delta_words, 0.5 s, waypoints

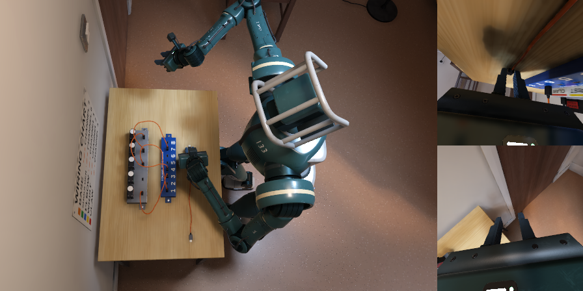R -57 1340 874, -60 71 37, 52 -1 86, 34. L 78 1489 540, -11 73 68, -99 0 -15, 15. Base. Camera 1505, 12 93 35, 99 -13 0

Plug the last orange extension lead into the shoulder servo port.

R right 0 L up 12 near 1 close 15 B500500500
